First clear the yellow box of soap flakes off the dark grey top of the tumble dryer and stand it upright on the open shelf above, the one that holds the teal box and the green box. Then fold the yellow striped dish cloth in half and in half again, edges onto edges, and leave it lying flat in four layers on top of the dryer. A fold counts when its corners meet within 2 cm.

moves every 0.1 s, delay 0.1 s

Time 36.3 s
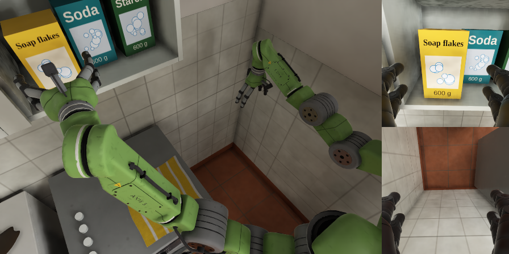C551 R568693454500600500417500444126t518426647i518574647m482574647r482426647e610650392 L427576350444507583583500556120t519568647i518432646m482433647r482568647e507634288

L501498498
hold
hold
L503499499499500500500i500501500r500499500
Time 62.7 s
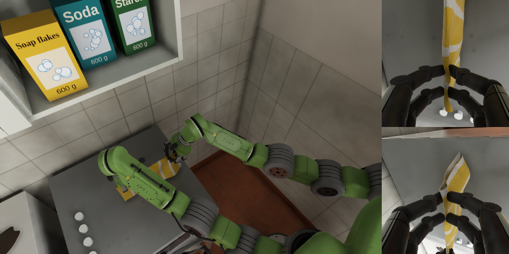C551 R475707381458590511551534421000t518494645i518509644m482507645r482491645e573673353 L431709353486597521552525419000t519508643i518493642m482492643r482507643e504677307

hold
hold
hold
hold
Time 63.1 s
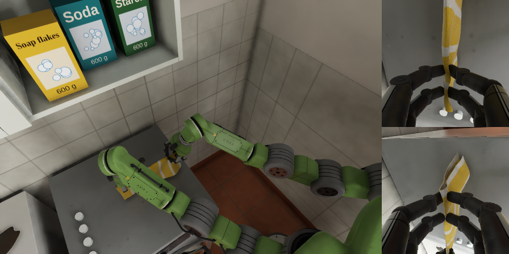C551 R475707381458590511551534421000t518494645i518509644m482507645r482491645e573673353 L431709353486597521552525419000t519508643i518493642m482492643r482507643e504677307

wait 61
R503500498 L503500499
R507505493 L507505493
R511511486 L511510486501500501500
R515516480t500513493i500481490m500479489r500522488e503515495 L514515480502500501500e510530488
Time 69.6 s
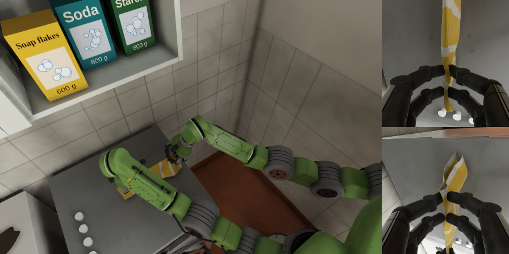C551 R476709380458590511551534421000t518494645i518509644m482507645r482491645e574675352 L432711351486597521552526419000t519508643i518493642m482492643r482507643e505679307

R517518478501500501500t500516491i500476487m500474485r500527485 L515517477502500501500
R518520476t500516492i500478489m500476487r500526486 L516519477
R517520477t500516491i500477487m500475485r500527485 L517519477501500501500
R516519478t500520489i500473484m500470482r500531481 L517519477501500501500
